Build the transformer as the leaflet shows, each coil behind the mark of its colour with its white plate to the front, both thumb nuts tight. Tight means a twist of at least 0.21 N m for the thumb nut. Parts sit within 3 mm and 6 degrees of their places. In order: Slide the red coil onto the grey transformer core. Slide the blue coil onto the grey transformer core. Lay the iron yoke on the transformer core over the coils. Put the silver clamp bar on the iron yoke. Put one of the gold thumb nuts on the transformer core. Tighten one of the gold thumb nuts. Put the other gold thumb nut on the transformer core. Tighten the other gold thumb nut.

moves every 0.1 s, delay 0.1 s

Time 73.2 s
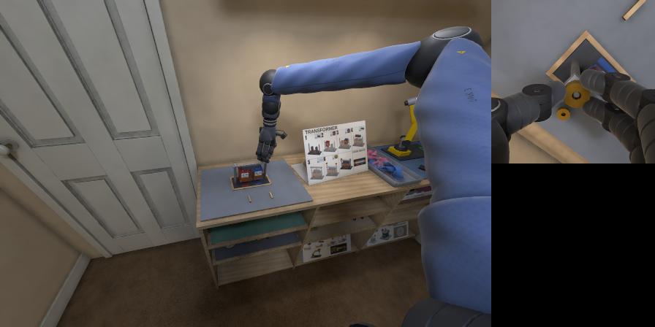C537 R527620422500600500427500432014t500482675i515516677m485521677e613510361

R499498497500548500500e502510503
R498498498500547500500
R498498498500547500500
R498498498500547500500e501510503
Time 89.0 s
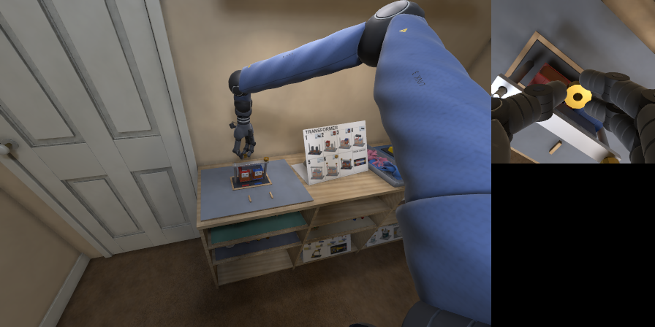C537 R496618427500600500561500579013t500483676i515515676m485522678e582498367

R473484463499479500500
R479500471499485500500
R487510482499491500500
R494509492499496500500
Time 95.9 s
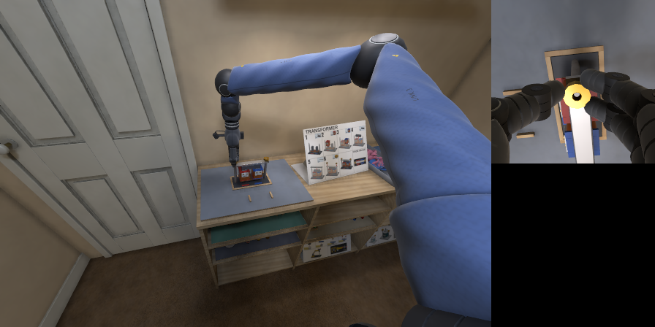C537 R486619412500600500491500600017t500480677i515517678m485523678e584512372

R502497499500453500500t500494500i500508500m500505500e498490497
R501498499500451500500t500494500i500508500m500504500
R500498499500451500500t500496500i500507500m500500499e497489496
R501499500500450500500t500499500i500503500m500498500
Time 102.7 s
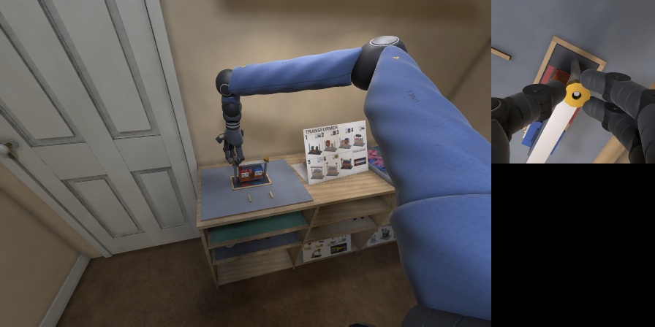C536 R486619412500600500448500586014t500482676i515516677m485521678e585513373

R498498499500539500500
R499498499500520500500
R499498499t500519491i500489496m500481493
Rt500518492i500490496m500482493
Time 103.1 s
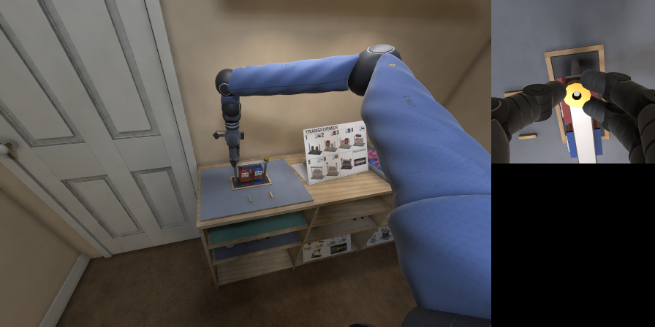C537 R486619411500600499498501600014t500482676i515516677m485521678e585517373

Rt500513494i500494498m500486495
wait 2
R499497498t500514494m500485495e499497499
Re499497499
hold
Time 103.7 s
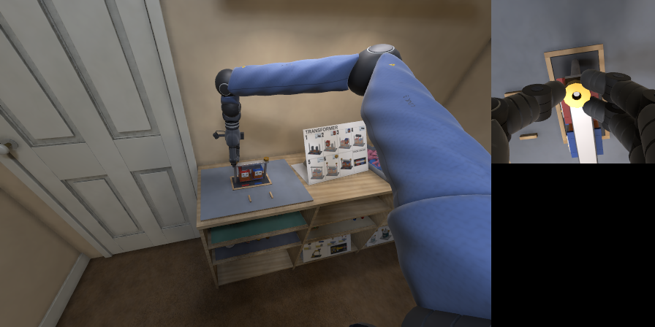C537 R486619411500600500498501600015t500481676i515516677m485521678e585516373

Rt500516493i500492497m500483494
Rt500515494m500484494
Rt500512496i500494498m500487496
R499497499500499500500t500504498i500498499m500495498
R499497499500498500500t500499500i500501500m500501500e498493498
R500496499500494500500t500498500i500502500m500502500e497486496
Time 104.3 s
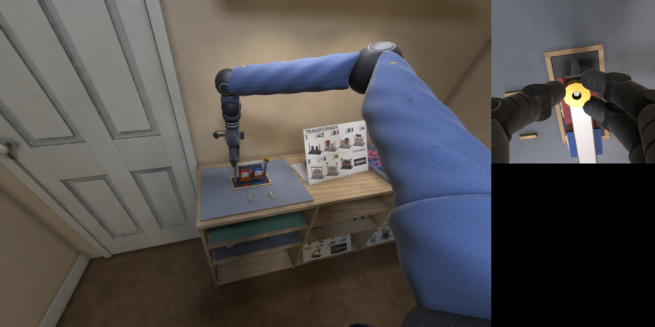C537 R486619411500600499497501600016t500481676i515517677m485522678e585515373

R500495499500487500500t500497500i500503500m500503500e499494498
R500496499500473500500t500496500i500504500m500504500
R502498499500459500500t500495500i500506500m500504499
R501498499500453500500m500502499e499491497
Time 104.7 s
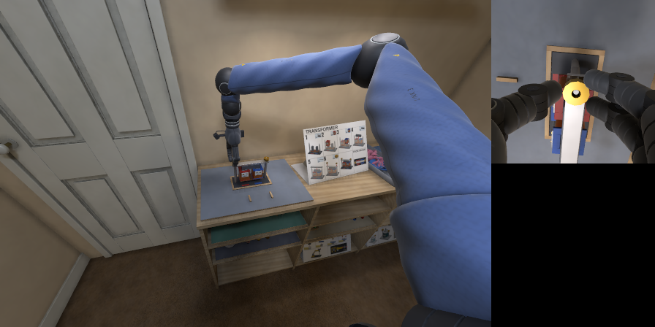C537 R486618412500600499467501594023t500477676i515521677m485525678e584511372

R501499499500451500500i500504501m500500499
R500499499500451500500t500499500m500499500e497490497
R501499500501451500500t500499500
R501498501501452500500e497490496
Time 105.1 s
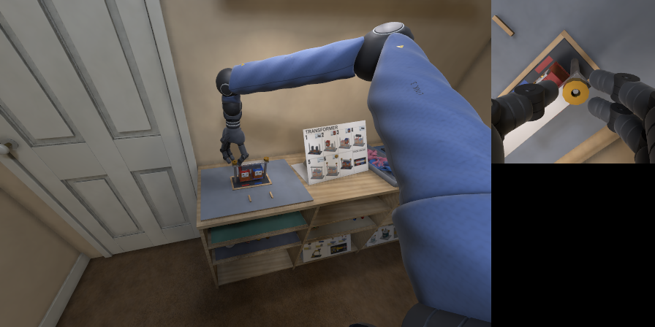C537 R487618412500600500412500548029t500474676i515525678m485526678e583507370

R501498500500452500500
R500498500500451500500e494490497
R499499501500451500500
R499498501500452500500e492488496
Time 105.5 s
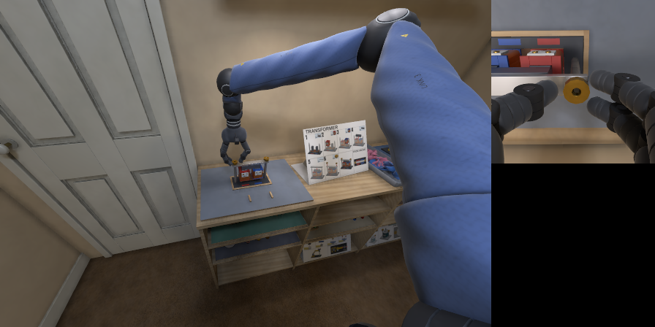C537 R487618413500600500403500476030t500473676i515525678m485526678e582501368

R499498500500451500500
R499498500501451500500
R499499500501451500500e491487495
R499499500500452500500
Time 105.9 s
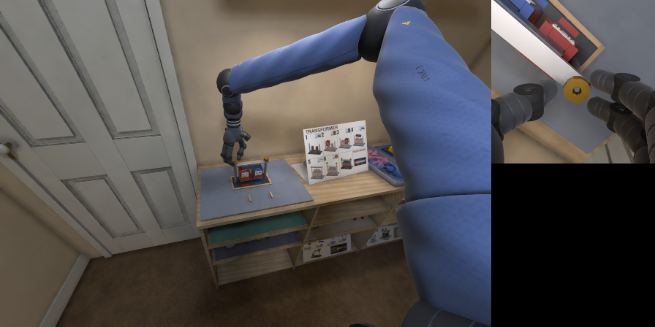C537 R487618414500600500445500417030t500473676i515526678m485526678e579496366

R497498500500451500500
R497498500500451500500e489487495
R498499499500451500500
R498498499501450500500
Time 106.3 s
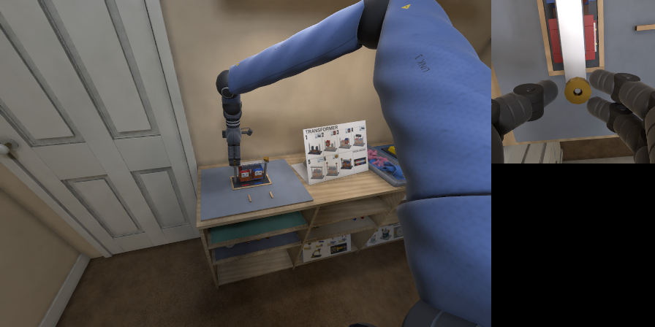C537 R486618414500600499516499401030t500473676i515525678m485526678e575489363

R498499498500449500500e487486493
R498498498500449500500
R497498498500449500500
R498498498500450500500e486486492
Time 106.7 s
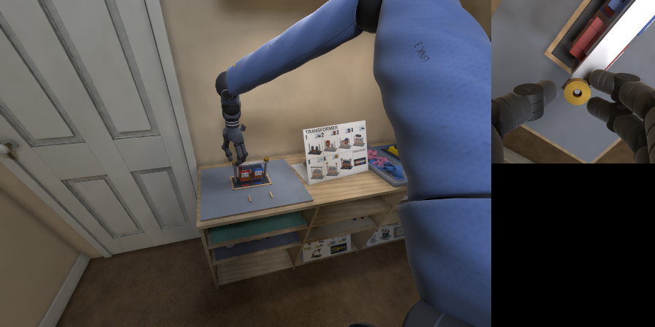C537 R486618414501600499581499441030t500473676i515526678m485526678e569482359

R499499498500449500500
R499498497500450501500
R499498497500449501500e485486490
R500498497501451500500
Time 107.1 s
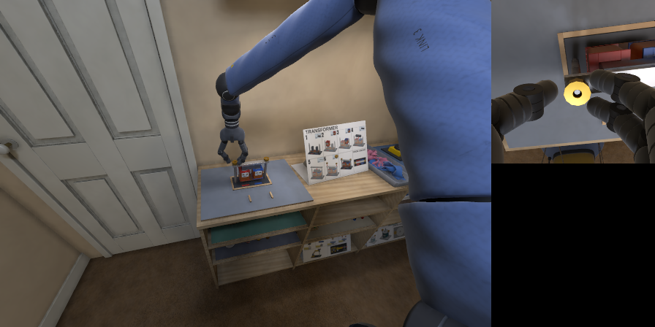C537 R485618413500600499599500514030t500473676i515526678m485526678e564475355

R499498497501453500500
R500499498500453500500e492496497
R500500498499453500500e498502502
R501501498500455500500e501504504
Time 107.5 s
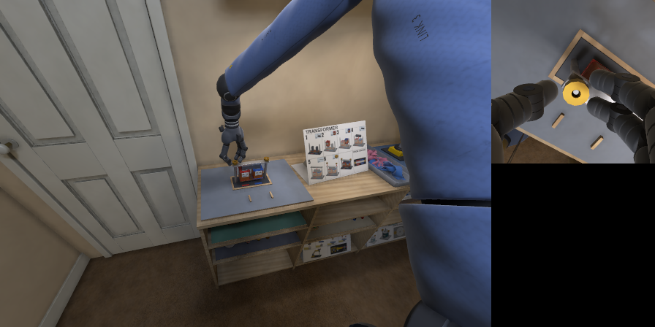C536 R486618413500600500565500576030t500473676i515526678m485526678e558469351

R500501498500471500500
R499499498500490500500
hold
R499498498
